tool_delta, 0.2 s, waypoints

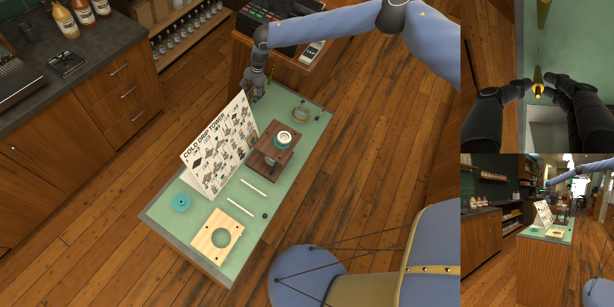R 180 955 861, -1 100 1, 83 1 -56, 20, tips 0 -21 176, 15 21 178, -15 21 178. Base. Camera 1910, 7 88 47, 100 -8 0

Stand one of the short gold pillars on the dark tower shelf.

R500500500500500500493t500504500i500496500m500496500 B500500500
